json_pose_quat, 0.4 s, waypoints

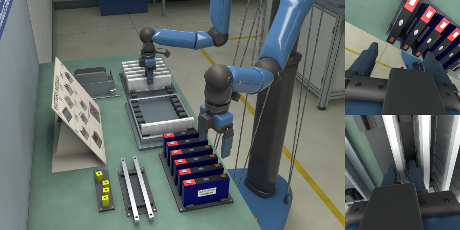R 354 -368 48, -1 0 -100, -35 -94 0, 28. L 574 359 198, 0 0 -100, 0 -100 0, 94. Base. Camera 1218 1067 895, -48 -70 -53, -82 57 0
{"right": {"position": [0.354, -0.368, 0.048], "rotation": [0.000, 0.984, -0.177, -0.004], "gripper": 0.028}, "left": {"position": [0.574, 0.359, 0.198], "rotation": [0.000, -1.000, 0.000, 0.000], "gripper": 0.094}, "base": [0.000, 0.000, 0.000]}

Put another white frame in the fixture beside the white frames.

{"right": {"position": [0.354, -0.368, 0.045], "rotation": [0.002, 0.984, -0.177, -0.001]}}
